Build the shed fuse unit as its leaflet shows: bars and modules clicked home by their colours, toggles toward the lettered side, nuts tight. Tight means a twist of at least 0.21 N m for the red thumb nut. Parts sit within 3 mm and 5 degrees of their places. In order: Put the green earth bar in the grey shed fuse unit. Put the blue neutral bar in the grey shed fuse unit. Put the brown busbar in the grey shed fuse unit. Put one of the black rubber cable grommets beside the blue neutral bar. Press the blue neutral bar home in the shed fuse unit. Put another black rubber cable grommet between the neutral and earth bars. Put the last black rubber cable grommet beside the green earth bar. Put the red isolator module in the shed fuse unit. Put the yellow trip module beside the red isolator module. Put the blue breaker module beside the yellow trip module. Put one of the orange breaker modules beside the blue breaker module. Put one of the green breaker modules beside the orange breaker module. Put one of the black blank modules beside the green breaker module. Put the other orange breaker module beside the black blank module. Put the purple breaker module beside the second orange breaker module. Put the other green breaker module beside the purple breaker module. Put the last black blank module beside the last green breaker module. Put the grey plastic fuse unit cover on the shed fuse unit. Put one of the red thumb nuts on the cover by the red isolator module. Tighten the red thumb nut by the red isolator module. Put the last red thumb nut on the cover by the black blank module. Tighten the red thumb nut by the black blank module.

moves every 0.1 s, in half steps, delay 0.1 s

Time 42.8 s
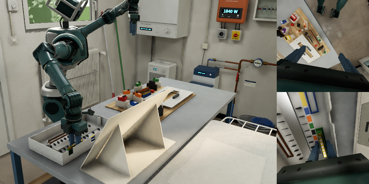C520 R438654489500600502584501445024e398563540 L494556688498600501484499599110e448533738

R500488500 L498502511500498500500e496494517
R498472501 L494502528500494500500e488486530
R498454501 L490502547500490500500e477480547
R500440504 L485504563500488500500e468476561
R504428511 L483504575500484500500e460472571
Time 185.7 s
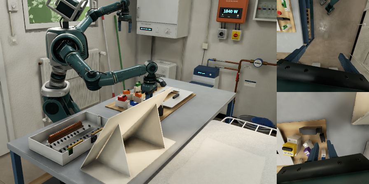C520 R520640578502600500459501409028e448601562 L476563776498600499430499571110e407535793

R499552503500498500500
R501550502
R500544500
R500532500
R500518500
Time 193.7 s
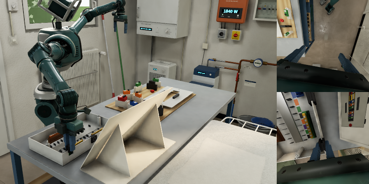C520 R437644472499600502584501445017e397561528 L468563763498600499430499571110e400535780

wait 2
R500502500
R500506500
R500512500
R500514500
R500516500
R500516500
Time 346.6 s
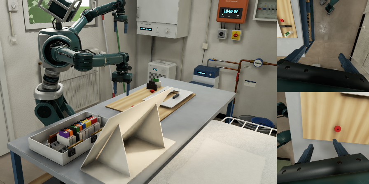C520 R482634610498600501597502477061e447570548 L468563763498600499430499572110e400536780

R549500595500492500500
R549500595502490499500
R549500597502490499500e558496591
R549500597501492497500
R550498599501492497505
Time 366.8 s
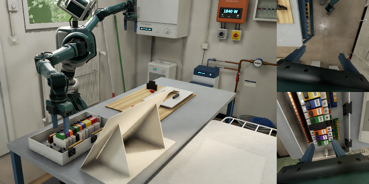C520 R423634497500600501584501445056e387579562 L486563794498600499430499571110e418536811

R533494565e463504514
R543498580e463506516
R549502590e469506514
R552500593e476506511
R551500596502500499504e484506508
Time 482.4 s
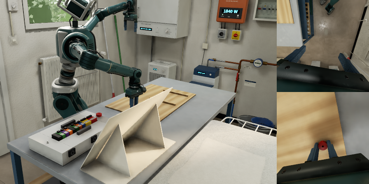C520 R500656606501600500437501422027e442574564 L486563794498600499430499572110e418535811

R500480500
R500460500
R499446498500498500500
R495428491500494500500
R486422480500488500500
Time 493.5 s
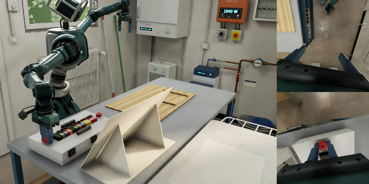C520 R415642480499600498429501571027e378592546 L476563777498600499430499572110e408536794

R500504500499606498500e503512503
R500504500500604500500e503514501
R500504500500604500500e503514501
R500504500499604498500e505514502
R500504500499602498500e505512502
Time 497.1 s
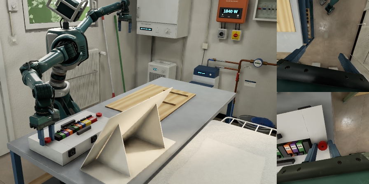C520 R414642482501600500467500405038e377587546 L476563777498600499430499572110e408536794

R500500500500388500500e498492501
R500500500500390500500e499494498
R500500500500388500500e499494498
R500500500501388502500e499494498
R500500500501388502500e501494497
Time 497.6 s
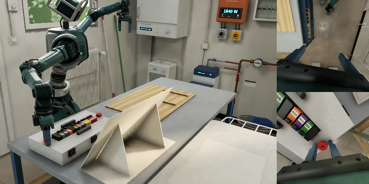C520 R412642481500600501562501422038e376585546 L476563777498600499430499572110e408536794

R502500499500388500500e500496500
R502498499502400499500e501494502
R500500500500422500500e498496501
R500500500500450500500e500498500
R498500501500476500500
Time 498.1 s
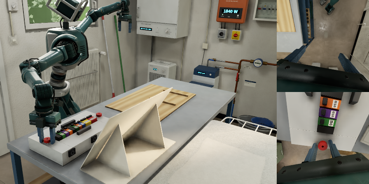C520 R412642479499600501599501488038e376584546 L476563777498600499430499572110e408536794

hold
hold
hold
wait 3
R502500499500504500495
hold
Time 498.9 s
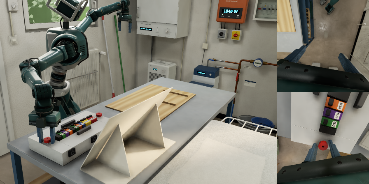C520 R412642480499600501599501490035e376584546 L476563777498600499430499572110e407536794

R500500500500504500495
R500500500500506500495
R500500500500522500495
R500500500500546500500
R500500500500576500495e500506500
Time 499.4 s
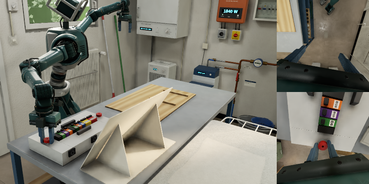C520 R412642480499600501596501472029e377584546 L476563777498600499430499572110e407536794

R500500500500598500500e500508500
R500500500500610500500e501508502
R500500500500612500504e501506502
R500500500499612498500e499506503
R500500500499612498500e500506500
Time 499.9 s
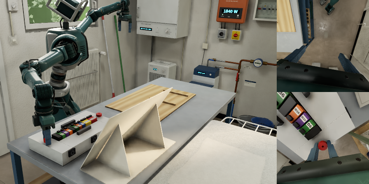C520 R413642481500600501533501406028e377586546 L476563777498600499430499572110e408536794

R500500500500612500500e501506502
R500500500500612500500e501508502
R500498500499612498500e500508500
R499498498499610498500e501506502
R501498497500612500500e503508503
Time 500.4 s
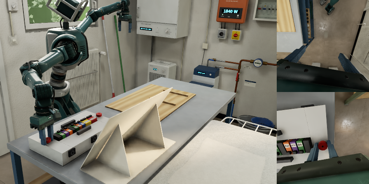C520 R414642482502600500439501421028e377588546 L476563777498600499430499572110e408536794

R501500497498614501500e503508501
R501498497498614501500e501508502
R499498498500612500500e501506502
R499498498498610501500e503508501
R499498498498612501500e503508501
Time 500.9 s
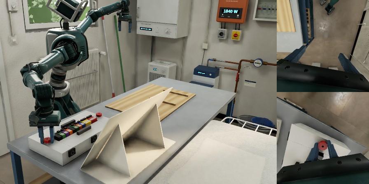C520 R415642481501600499401501510028e378590546 L476563777498600499430499572110e408536794

R499498498497612499500e503508501
R499498498499612498500e503510501
R499498498500612500500e504510500
R499498498500612500500e504512500
R499498498498612501500e505512502
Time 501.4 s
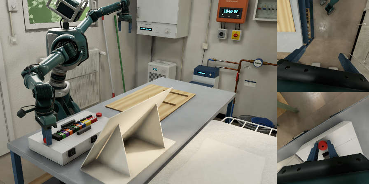C520 R415642479499600499456501590028e379593546 L476563777498600499430499572110e408536794

R497498499498610501500e505510502
R497498499500612500500e505510502
R497498499500608500500e505512502
R497498499498590501500e503512503
R498498501498566501500
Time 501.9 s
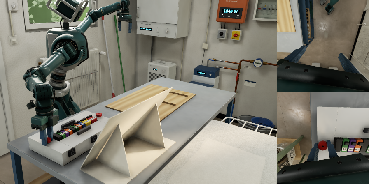C520 R414643479498600500546501589028e380596547 L476563777498600499430499572110e408536794

R498498501500536500500
R498498501500514500500
hold
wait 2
R498498501500500500514
R498498501500500500510
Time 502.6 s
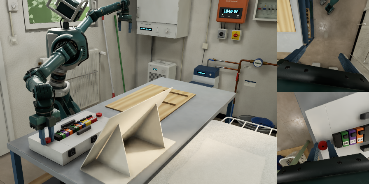C520 R414643479498600500560501580028e380596547 L476563777498600499430499572110e408536794

hold
hold
R502502499500488500500
R500502500500466500500
R500500500500438500500
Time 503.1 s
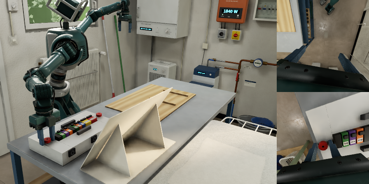C520 R414642479498600500555501583038e380596547 L476563777498600499430499572110e408536794

R500500500500410500500e496492500
R502500499500394500500e496492500
R500500500500388500500e496490500
R498500501500390500500e493488498
R499500498500388500500e495488498
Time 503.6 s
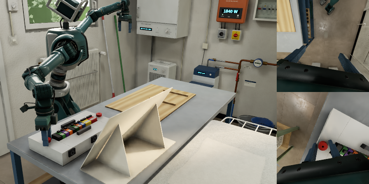C520 R415642479499600498473501596038e379593547 L476563777498600499430499572110e408536794

R499500498500388500500e496490500
R502498499500388500500e496488500
R501500502500390500500e496488500
R500500500500390500500e496492501
R500500500500388500500e496492501
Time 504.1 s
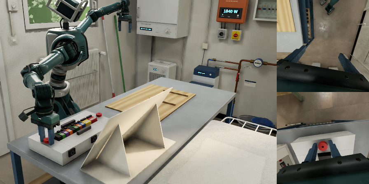C520 R415642480501600498404501529038e378590546 L476563777498600499430499572110e408536794

R500502500500388500500e496492500
R500500500498386501500e497490497
R500498500500388500500e497492499
R500498500500388500500e497492499
R500502500500388500500e499494498
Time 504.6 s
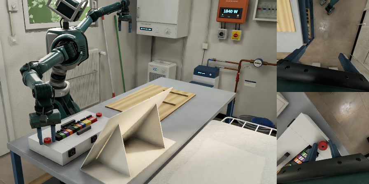C520 R414642481502600499424501435038e377588546 L476563777498600499430499572110e408536794

R500500500500386500500e500492500
R500500500500388500500e500492500
R500500500500388500500e499492498
R500500500500388500500e497494499
R500500500501388502500e500494500
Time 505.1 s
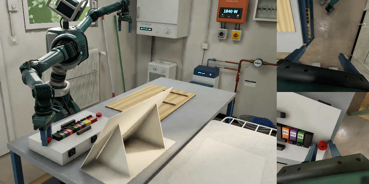C520 R413643481501600501515501401038e377586546 L476563777498600499430499572110e408536794

R502498499500388500500e500494500
R500500500500388500500e500494500
R498502501500390500500e498496501
R500500500500402500500e499494498
R500500500500422500500e499496498
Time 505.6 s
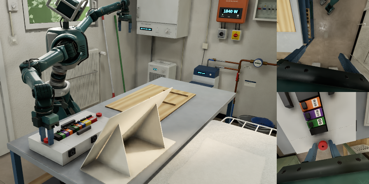C520 R412643480500600501591501459038e376584546 L476563777498600499430499572110e408536794

R502498499500450500500e500498500
R500498500500478500500
hold
hold
R500502500501500502495
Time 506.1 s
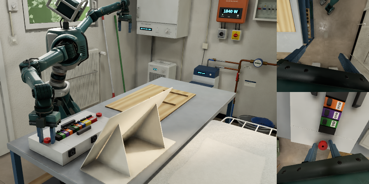C520 R412642480499600501599501488038e376584545 L476563777498600499430499572110e408536794

hold
R500500500500500500495
hold
R500500500500500500495
R500500500
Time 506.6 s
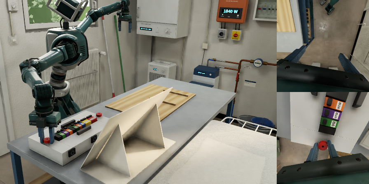C520 R412642480499600501599501488028e377584545 L476563777498600499430499572110e408536794

R500500500500500500495
hold
R500500500500500500495
hold
R500500500500512500500
R500500500500534500500
R500500500500562500500
R500500500500588500500e499508503
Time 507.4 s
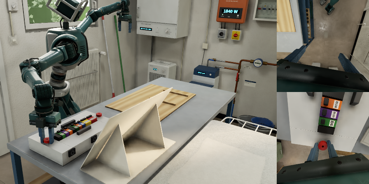C520 R412642480499600501596501473027e377584545 L476563777498600499430499572110e408536794

R500500500498606501500e499510503
R500500500498610501500e499508503
R500500500499610498500e500506500
R500500500499612498500e500506500
R500500500499612498500e500506500
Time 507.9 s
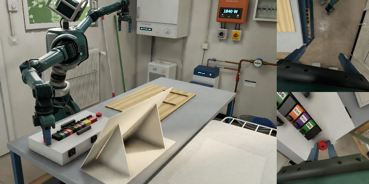C520 R413642481500600501534501406027e377586546 L476563777498600499430499572110e408536794

R500500500499612498500e500508500
R500500500499612498500e500508500
R500500500498612501500e501508502
R499500498498612501500e501508502
R499500498500614500500e501508502
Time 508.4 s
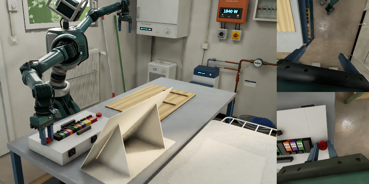C520 R414642482501600500438501421027e377588546 L476563777498600499430499572110e408536794

R499500498500610500500e501508502
R499500498500612500500e501508504
R499500498500612500500e501508504
R499500498498612501500e501508502
R499500498498612501500e501510502
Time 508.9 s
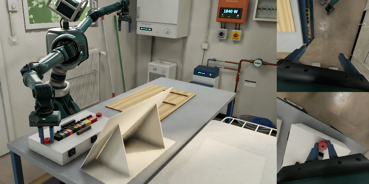C520 R415643481501600499400501509027e378590546 L476563777498600499430499572110e408536794

R499500498499614498500e503510503
R499500498499614498500e503510503
R499500498500612500500e503510503
R499500498500610500500e504512500
R499500498500612500504e503512503
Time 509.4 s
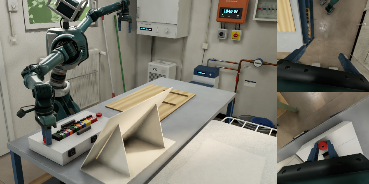C520 R415643479499600498456501590027e379593546 L476563777498600499430499572110e408536794

R500500500500610500500e505510502
R500500500500612500500e505512502
R500500500500602500500e505510502
R500500500500580500500e505510502
R500500500500550500500
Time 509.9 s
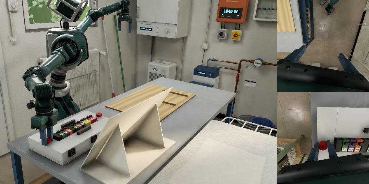C520 R414643479498600499547501588027e380596547 L476563777498600499430499572110e408536794

R500500500500522500500
hold
hold
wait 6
R500500500500500500515
R500500500500500500511
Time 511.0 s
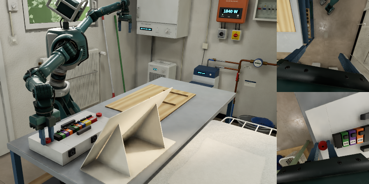C520 R414643479498600500560501580028e380596547 L476563777498600499430499572110e408536794

hold
hold
R500500500500488500500
R500500500500468500500
R500500500500438500500
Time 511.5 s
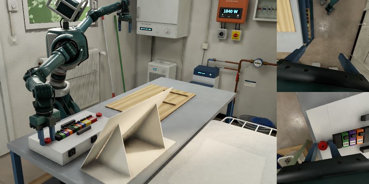C520 R414643479498600500551501586038e380595547 L476563777498600499430499572110e408536794

R500500500500410500500e494492500
R500500500500394500500e496492500
R500500500500388500500e494490500
R500500500500388500500e493488498
R500500500500388500500e496490500
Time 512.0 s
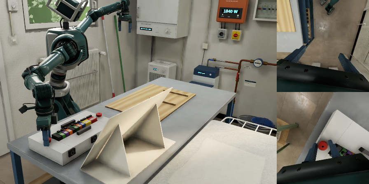C520 R415643479499600498463501593038e378593546 L476563777498600499430499572110e408536794

R500500500500388500500e496490500
R500500500500388500500e496488500
R500500500500388500500e496490500
R500498500500388500500e496490500
R500500500500388500500e496492500
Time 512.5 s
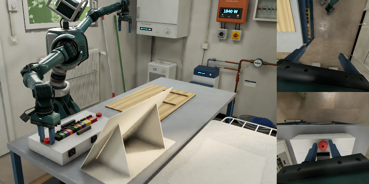C520 R415643481501600499402501518038e378590546 L476563777498600499430499572110e408536794

R500500500498388501500e497492499
R502500499500386500500e498490501
R500500500500388500500e499490498
R500502500501390502500e498494501
R500500500500388500500e497492499
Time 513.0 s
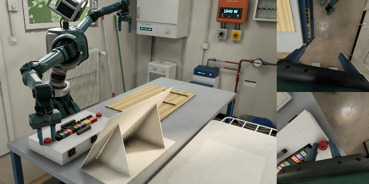C520 R414643482501600500432501427038e377588546 L476563777498600499430499572110e408536794

R500500500500388500500e497494499
R500498500500388500500e498492501
R500500500500388500500e500494500
R500500500500388500500e499494498
R500500500500386500500e499494498
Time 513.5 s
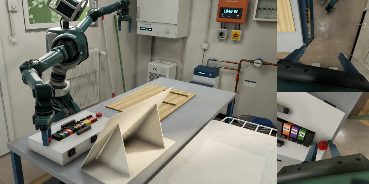C520 R413643481501600501526501403038e377586546 L476563777498600499430499572110e407536794

R500498500500386500500e499494498
R500500500500388500500e499494498
R500502500501388502500e500496500
R500500500501400502500e500496500
R500500500500420500500
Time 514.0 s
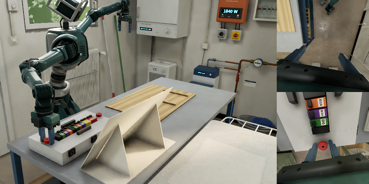C520 R412643480499600501595501468038e376585545 L476563777498600499430499572110e408536794

R500500500500448500500
hold
hold
R500500500500500500500
hold
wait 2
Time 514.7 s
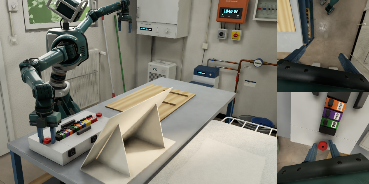C520 R412643480499600501600501491038e376584545 L476563777498600499430499572110e408536794

hold
R500500500500500500495
hold
R500500500500500500495
hold
R500500500500500500495
hold
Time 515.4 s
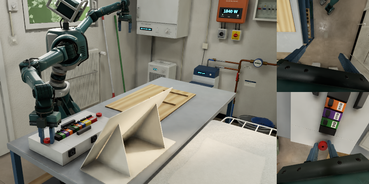C520 R412643480499600501600501491028e376584545 L476563777498600499430499572110e408536794

R500500500500500500495
hold
R500500500500500500495
hold
R500500500500512500500
R500500500500534500500
R500500500500562500500
R500500500500588500500e501508502
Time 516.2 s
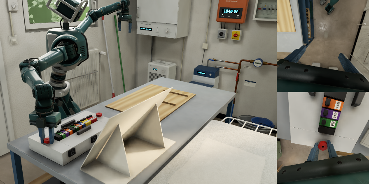C520 R412643480499600501597501475027e376584545 L476563777498600499430499572110e408536794

R500500500500606500500e501512504
R500500500499612498500e501510502
R500500500499612498500e498504501
R500500500499612498500e498506501
R500500500500612500500e501508502
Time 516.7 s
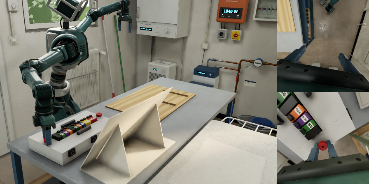C520 R413643481501600501536501407027e377586546 L476564777498600499430499572110e408536794

R500500500500612500500e501506502
R500500500500612500500e501506502
R500500500500612500500e501508502
R500500500500614500500e501508502
R500500500500612500500e501508502
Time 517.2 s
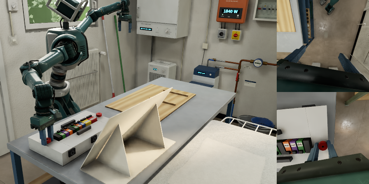C520 R414643482502600500441501419027e377588546 L476563777498600499430499572110e408536794

R500500500500612500500e501508502
R500500500500612500500e501508502
R500498500498612501500e501508502
R500498500498614501500e501508502
R501498502499612498500e503508501
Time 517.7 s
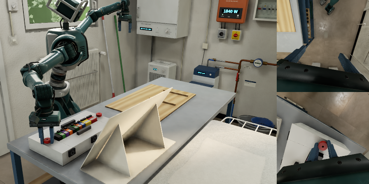C520 R415643481501600498400501507027e377590546 L476563777498600499430499572110e408536794

R501498502499612498500e503510501
R500498500500612500500e503510503
R500498500500612500500e504512500
R500498500500612500500e503510501
R500498500499610498500e503510503
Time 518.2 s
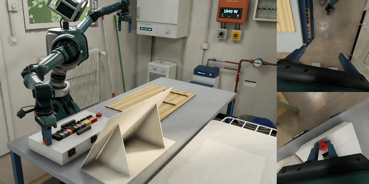C520 R415643479499600498453501588027e378593546 L476563777498600499430499572110e408536794

R500498500499612498500e505512502
R500498500500612500500e505512502
R500498500500602500500e504512500
R500498500500578500500e504508500
R500498500500548500500
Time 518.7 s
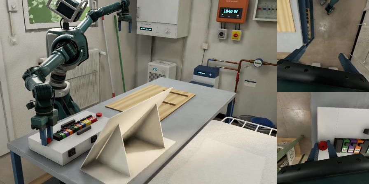C520 R414643479498600499544501590027e380595547 L476563777498600499430499572110e408536794

R500498500500524500500
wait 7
R500496500
hold
hold
R500496500500500500515
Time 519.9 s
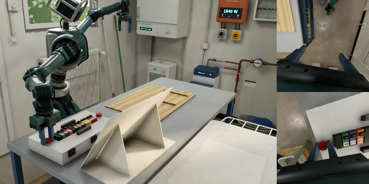C520 R413643479498600500558501581027e380596547 L476563777498600499430499572110e408536794

R500496500500500500511
hold
hold
R500502500500488500500
R500502500500466500500
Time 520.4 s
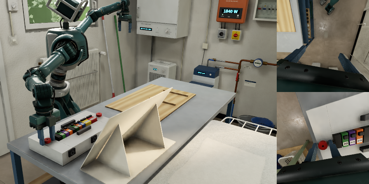C520 R414642479498600500555501583038e380595547 L476563777498600499430499572110e408536794

R500502500500438500500
R500500500500412500500e496492500
R500500500500396500500e496492500
R500500500500390500500e496490500
R498500501500388500500e496488500
